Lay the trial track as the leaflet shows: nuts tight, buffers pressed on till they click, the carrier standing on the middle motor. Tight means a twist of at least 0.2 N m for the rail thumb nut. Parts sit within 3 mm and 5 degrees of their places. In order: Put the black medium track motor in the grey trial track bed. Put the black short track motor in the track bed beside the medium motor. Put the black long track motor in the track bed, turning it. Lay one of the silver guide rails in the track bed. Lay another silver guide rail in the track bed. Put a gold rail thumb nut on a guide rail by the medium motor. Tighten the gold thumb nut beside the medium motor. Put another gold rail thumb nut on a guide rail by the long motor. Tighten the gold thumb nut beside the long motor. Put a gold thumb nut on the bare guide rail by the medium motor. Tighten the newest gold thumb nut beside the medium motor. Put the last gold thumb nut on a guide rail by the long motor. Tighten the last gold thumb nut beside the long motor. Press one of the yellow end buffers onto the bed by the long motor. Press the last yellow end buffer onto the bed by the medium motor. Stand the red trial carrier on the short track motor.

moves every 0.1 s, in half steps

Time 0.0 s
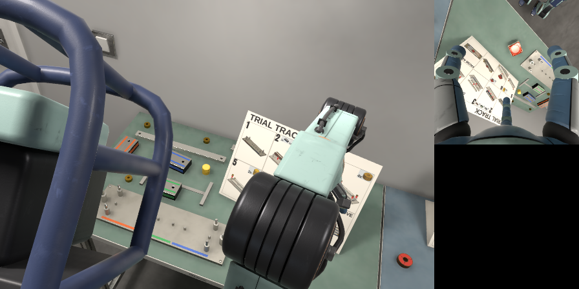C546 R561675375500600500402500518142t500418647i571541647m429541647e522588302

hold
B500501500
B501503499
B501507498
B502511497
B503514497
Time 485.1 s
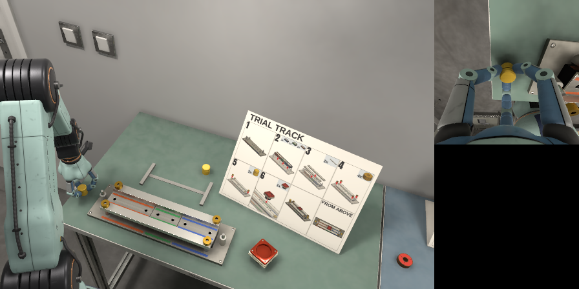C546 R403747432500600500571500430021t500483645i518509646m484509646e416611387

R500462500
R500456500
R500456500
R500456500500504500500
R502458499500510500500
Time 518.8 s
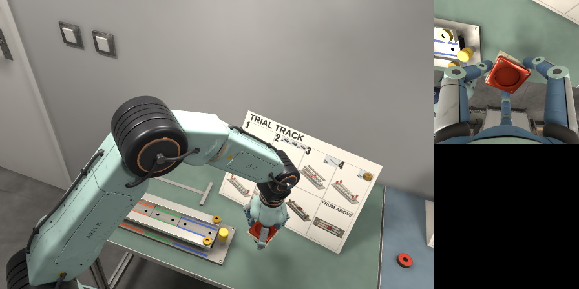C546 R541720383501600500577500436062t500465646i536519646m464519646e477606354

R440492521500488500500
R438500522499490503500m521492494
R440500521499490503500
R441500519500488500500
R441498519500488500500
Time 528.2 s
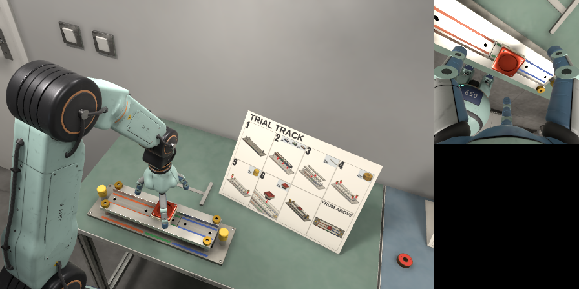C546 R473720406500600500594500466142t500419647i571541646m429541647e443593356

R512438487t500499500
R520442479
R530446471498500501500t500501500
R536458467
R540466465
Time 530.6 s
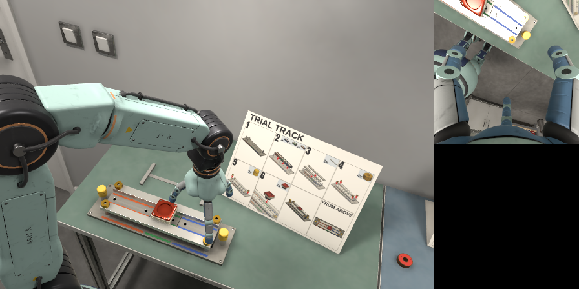C546 R502690378500600500594500466142t500418647i571541646m429541647e437587337

done
